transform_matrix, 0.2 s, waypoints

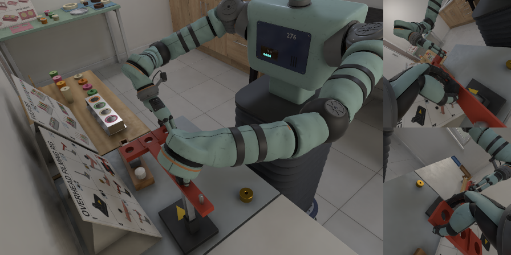R 486 -102 230, 0 1 -100, 13 99 1, 51, tips 13 8 104, 20 71 105, 6 71 105. L 574 89 258, 0 -1 -100, 33 94 -1, 30, tips 13 -19 104, 21 -62 105, 5 -61 105. Base. Camera 796 449 761, -45 -62 -64, -76 65 -9
right matrix: -0.992 0.128 0.001 0.486 0.128 0.992 0.005 -0.102 0.000 0.005 -1.000 0.230; gripper: 0.051; thumb: 0.013 0.008 0.104; index: 0.020 0.071 0.105; middle: 0.006 0.071 0.105
left matrix: -0.944 0.329 -0.001 0.574 0.329 0.944 -0.006 0.089 -0.001 -0.006 -1.000 0.258; gripper: 0.030; thumb: 0.013 -0.019 0.104; index: 0.021 -0.062 0.105; middle: 0.005 -0.061 0.105
base: 0.000 0.000 0.000

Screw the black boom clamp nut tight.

right matrix: -0.992 0.129 0.000 0.485 0.129 0.992 0.004 -0.102 0.000 0.004 -1.000 0.230; gripper: 0.036; thumb: 0.014 0.028 0.101; index: 0.019 0.061 0.104; middle: 0.005 0.060 0.103
left matrix: -0.975 0.220 -0.006 0.574 0.220 0.975 0.002 0.090 0.006 0.001 -1.000 0.258; gripper: 0.031; index: 0.021 -0.064 0.105; middle: 0.005 -0.062 0.105
